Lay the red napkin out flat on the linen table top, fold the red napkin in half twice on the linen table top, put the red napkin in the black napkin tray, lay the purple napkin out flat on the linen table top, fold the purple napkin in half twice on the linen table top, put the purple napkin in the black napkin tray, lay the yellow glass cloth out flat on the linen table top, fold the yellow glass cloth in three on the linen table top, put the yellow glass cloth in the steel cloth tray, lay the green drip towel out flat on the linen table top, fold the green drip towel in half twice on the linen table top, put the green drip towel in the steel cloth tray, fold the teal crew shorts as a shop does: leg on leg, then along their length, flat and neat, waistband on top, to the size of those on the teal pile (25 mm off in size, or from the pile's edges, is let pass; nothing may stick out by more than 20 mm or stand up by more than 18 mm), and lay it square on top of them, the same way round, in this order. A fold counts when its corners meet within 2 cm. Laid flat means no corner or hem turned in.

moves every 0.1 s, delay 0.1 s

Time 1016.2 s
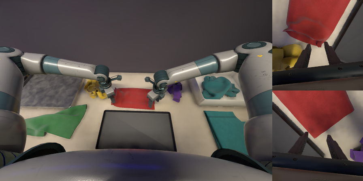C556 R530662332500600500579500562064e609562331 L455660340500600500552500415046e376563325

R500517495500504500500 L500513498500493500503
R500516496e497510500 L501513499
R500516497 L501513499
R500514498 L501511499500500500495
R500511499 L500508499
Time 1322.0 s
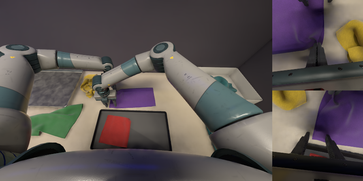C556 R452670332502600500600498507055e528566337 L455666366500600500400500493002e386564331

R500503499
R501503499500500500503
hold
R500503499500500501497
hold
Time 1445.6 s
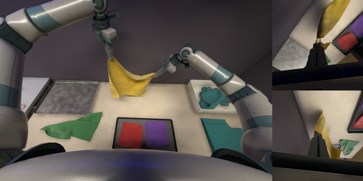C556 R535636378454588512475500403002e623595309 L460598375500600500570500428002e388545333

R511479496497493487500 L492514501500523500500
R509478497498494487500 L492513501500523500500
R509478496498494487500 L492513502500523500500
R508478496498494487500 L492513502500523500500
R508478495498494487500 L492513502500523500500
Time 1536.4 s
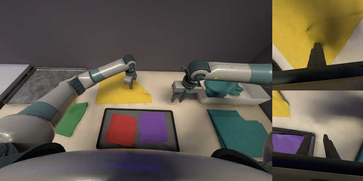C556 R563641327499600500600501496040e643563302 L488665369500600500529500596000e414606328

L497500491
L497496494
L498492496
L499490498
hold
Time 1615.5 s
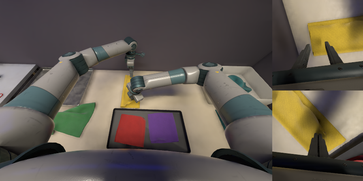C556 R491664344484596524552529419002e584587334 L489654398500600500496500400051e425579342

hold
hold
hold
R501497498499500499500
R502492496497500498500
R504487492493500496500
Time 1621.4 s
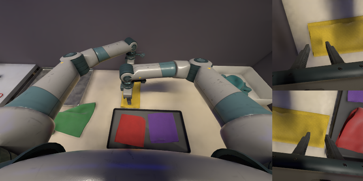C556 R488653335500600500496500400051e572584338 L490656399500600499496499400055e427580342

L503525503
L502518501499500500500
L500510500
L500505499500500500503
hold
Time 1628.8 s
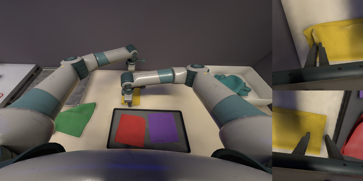C556 R488666337500600504496504400052e572591335 L491663400500599511496511401008e425584340

R501502500500500500487
R501502502
R501502502499500500490
R501502503
R501502503499500500495
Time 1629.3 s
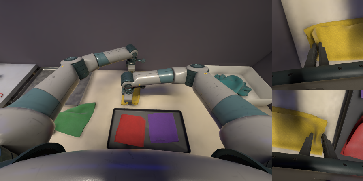C556 R488666338500600505496505400030e572590335 L491663400500599510496510401008e425584340

R501502503
R501502503500500500493
R501502504
R501502503500500500493
R501502504
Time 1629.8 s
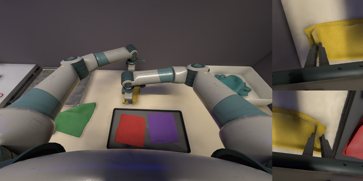C556 R488666339500600504496504400019e572590335 L491663400500599510496510401008e425584340

R501502504499500499492
R501502504499501499492
R501502504
R501502504500500500500
R501502505
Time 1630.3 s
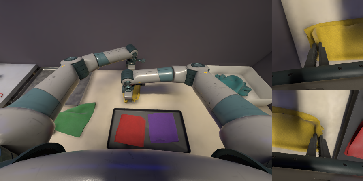C556 R488666341500600503496503400007e572590336 L491663400501599510496510401008e425584340

hold
hold
R501502501
hold
hold
R501500500 L500498499
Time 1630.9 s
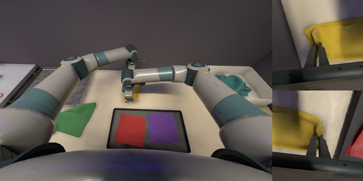C556 R488666343500600503497503400007e572589336 L491663400501599511496511401008e425584340

R501497499 L500497499499500500500
R501493499 L500494499498500500500
R501489498 L500492499497500500500
R500485498 L501489499497500500500
R500481498499500500500 L501487498496500500500
R500479498498500500500 L500484499495500501500
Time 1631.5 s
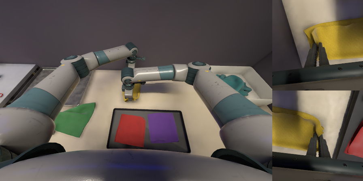C556 R488662342500600504496504400007e572588336 L491660400501600507496507400008e425583340

R500478499497500500500 L500483499495500500500
R500480499 L501484499495500500500
R500483499498500500500 L500486499
R500489498 L500491498498500501500
hold
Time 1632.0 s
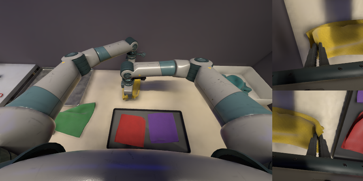C556 R488654342500600501496501400007e572583337 L491654400500600501496501400008e428580342

hold
L500499499500500500500
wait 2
R500489497 L499489498
R501479496 L498478497500499500500
R502469496500496500500 L494468495500495500500
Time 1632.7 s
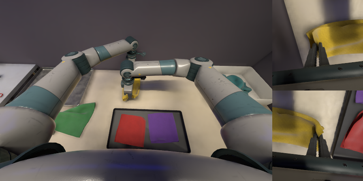C556 R488653342500600500496500400007e572583338 L491654400500600500496500400008e428579342

R505467497500491500500 L489466493500491500500
R510471498500485500500 L483470493500485500500
R515476500500481500500 L477476494500481500500
R518482502500479500500 L472482495499479500500e476492497
R519486504500478500500 L469486496499478500500
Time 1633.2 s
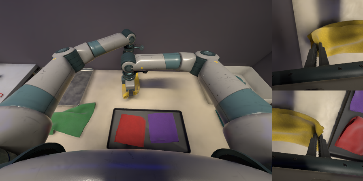C556 R491642341500600500510500401007e575575339 L486642398500600501511501401008e421574342

R517490505499477500500 L468489496499478500500
R514492506499477500500 L468491496500477500500
R511493509500478499500 L468493495500477500500
R509494512500478499500 L468494495500478500500
R507495516500478500500 L468494494500478500500
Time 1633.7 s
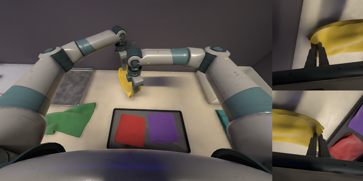C556 R497637344500600500541500409007e582570339 L473638397500600500542500409007e409573340

R507495520500478500500 L468495494500478500500
R506495524500478500500 L468495494499477500500
R505495526500478500500 L469496494499477500500
R505496527500477500500 L470496494499477500500
R504497529501477500500 L472497495500478501500e481499491
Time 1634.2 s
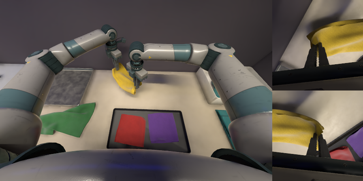C556 R500636353500600500568499427007e583567339 L460636395500600500568500427007e398573335

R504498530501477500500 L475497495500478501500
R503498531501478500500 L478498496500478501500
R502498532501478500500 L480499496500478500500
R500499534501478500500 L481500496500477500500
R499499537500478500500 L481500496500477500500
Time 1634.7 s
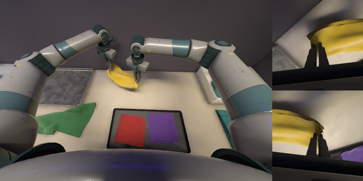C556 R501635365500600500588500452007e582564340 L449635393500600500588500452007e390574332

R497499539500477500500 L482499496500477500500
R496498541500477500500 L484499496500478500500
R496498541501478500500 L485499497500479500500
R496498536501481500500 L488499497500481500500
R497499529501485500500 L492498498500485500500
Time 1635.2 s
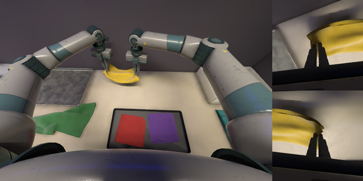C556 R499635382500600499598499483007e574563342 L442636392500600500598500482007e385575328

R498499518 L496498498
hold
L500499498500498501500
hold
R501499499501500501500 L501499499
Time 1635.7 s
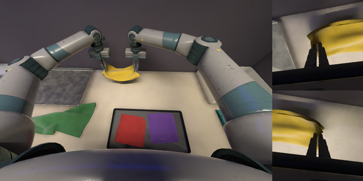C556 R498635390500600499600499496007e569562342 L440636392500600500600500496007e384575327

L501498499500500500500
hold
L501498499
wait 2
R502498498
hold
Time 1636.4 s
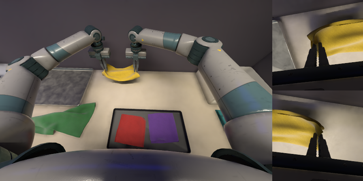C556 R498635390500600500600500496007e569562342 L440636392500600500600500496007e384575327

hold
hold
R501499499
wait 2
B500502500
B500507500
B500515500
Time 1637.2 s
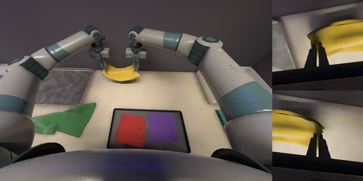C556 R498635390500600500600500496007e570562342 L439636392500600500600500496007e384575327

L499499499 B500523500
B500531500
B500539500
B500545500
B500551500
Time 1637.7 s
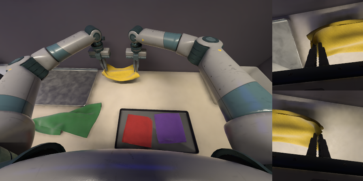C556 R498635390499600500600501496007e569562342 L439635392500600500600500496007e383575327

B500556500
B500561499
B500564500
B500567500
B500569500
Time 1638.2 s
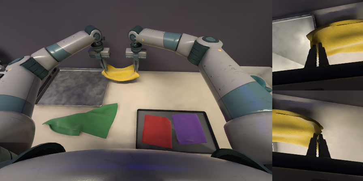C556 R498635390500600500600500496007e569562342 L439635392500600500600500496007e384575327

B500570500
B500570500
B500569500
B500568500
B500565500
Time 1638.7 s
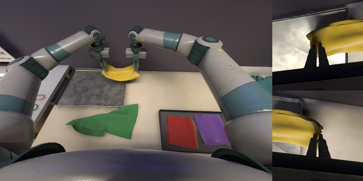C556 R498635390500600500600500496007e570562342 L440636392500600500600500496007e384575327

B500561500
B500556500
B500551500
B500545500
B500538500
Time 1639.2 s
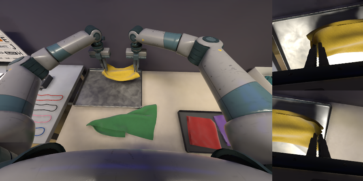C556 R499635390500600500600500496007e571562342 L440636392500600500600500496007e385575327

B500531500
B500523500
B500515500
B500507500
hold
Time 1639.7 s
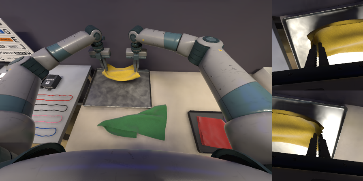C556 R499635390500600500600500496007e571562342 L440636392500600500600500496007e385575327

hold
hold
hold
R499505501 L499505501
R500512504 L500512504
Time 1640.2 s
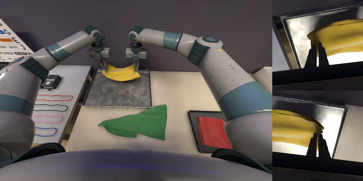C556 R498635390500600500600500496007e569562342 L440635392500600500600500496007e384575327

R500521508 L500522508
R500528510 L500528511
R500532510500499500500 L499531511501499500500
R500532508 L498531509501499499500
R501528506501499502500 L498528506501499498500
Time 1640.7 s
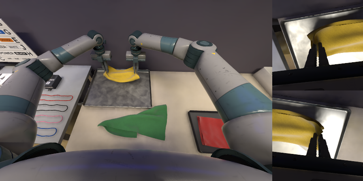C556 R498644393500600500600500496007e566567342 L439644395500600500600500496007e387579328

R501525504501500503500 L499525504501500497500
R502522503501500504500 L501522502500500496500
R503521502501500505500 L501521501500500495500
R502519501501500506500 L500519501500500494500
R502516500501500507500 L500517500501500493500
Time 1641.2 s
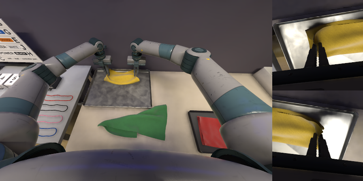C556 R498655395496600500600504497007e565574341 L439655397505600500600495497007e388585326

R502513499501500507500 L500512499501500493500
R501508499501500506500 L500508499500500494500
R501505499500500504500 L500504498
hold
R501500499
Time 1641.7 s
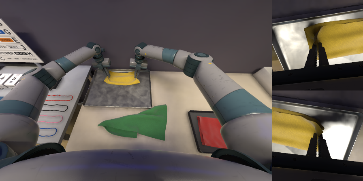C556 R498661396487599501599513497007e570578339 L438661398513599500599487496007e386589324

R501499499500500501500
hold
L501499499
R501500498500500501512 L500500499500500499511
R502502499500500503500 L500503499500500497500
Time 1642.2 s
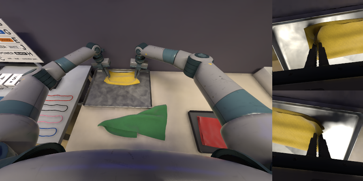C556 R498661396486599500599514497007e570579339 L438661397514599500599486496007e386589324

R506504499500500502512 L495504499500500498517
R514504498500500500500 L488505499500500501500
R521503498500500496500 L481503500501500504500
R526503497500500493500 L477502500501500507500e498494502
R526501498500500491500 L476501500501500509500
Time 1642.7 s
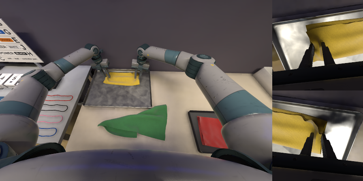C556 R502663396486599500599514497026e574580338 L435663398514599500599486496026e385589323

R526500497500500491500 L475500500500500510500
R524496498500500491503 L477497500500500509503
R521492498500500493500 L480491500500500507500
R515484498500500495500 L486483499501500505500
R509474499 L492474498
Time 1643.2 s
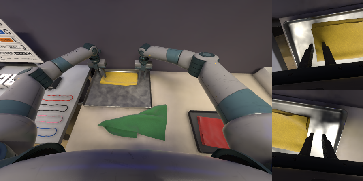C556 R511662395498600500600502497029e576577339 L425663398503600500600497496029e383586323

R504470499 L497469498
R502471499 L500471499
R501480499 L501479499
R501488499 L501488499
hold
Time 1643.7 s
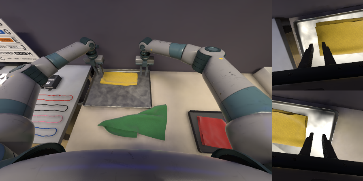C556 R514652395500600501600500496029e578571340 L423653398500600501600500496029e380582323

hold
L501498499
hold
R501499499500501500505 L501498499500500500505
R501498499500504500500 L500498499500503500500
R501498499500508500503 L499498498500508499500
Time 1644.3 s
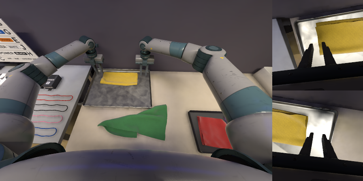C556 R514651395500600500600500496029e578570340 L423652398500600501600500496033e380581323

R501497498500513500500 L498497497501514498500
R501496497500518500500 L497497495501518497500
R501495497500521500500 L496497495502521496500
R501495497500522500504 L496497494501522496500
R502495497500523500500 L496497494501522496505e492496495
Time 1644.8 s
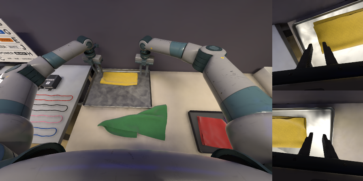C556 R514650395500600500597500477032e578570340 L422651397503600501597497478034e378581321

R501495496500523500500 L497497494501523496503
R501495496500523500500 L497497494502523496500
R501495495500522500503 L497497494502523496500
R501495495500522500500 L497498493502522496500
R501495495500522500500 L497498493502522497504
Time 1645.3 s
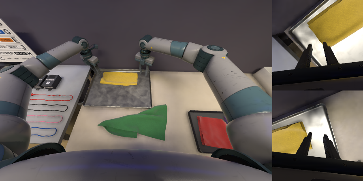C556 R514649394501600500585499447039e579570340 L420651395509600501585493447037e374580318

R501495495500523500500 L497498493502522497500
R501495495500523500503 L497499494503523496500
R501495495500523500500 L497499494503523496500
R500495494501522500500 L497499494504522496503
R500496493501522500500 L498499493504522496500
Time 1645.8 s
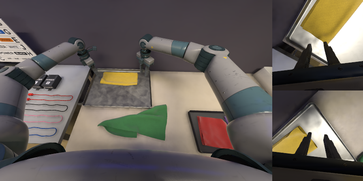C556 R514647392501600500563499423042e580570340 L418650393515599501563491423041e370580316

R500496492500522500504 L498499493505522496500
R500496491500523501500 L498499493505522495500
R501495491500523501500 L498499493505522495503
R501495491500523500500 L498500493505522495500
R501495490500522500503 L498501492505522496500e495500495
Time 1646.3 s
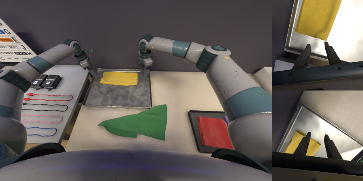C556 R514646390500600500535500406046e582570339 L417651391522598501535493406047e367581312

R501496490500522500500 L499501492505522496500
R501496490500522500500 L498501492505521496503
R501496491500519500500 L499500493504518496500
R500497492500515500500 L499500494503514497500
R500498494500509500500 L500499496502509498500
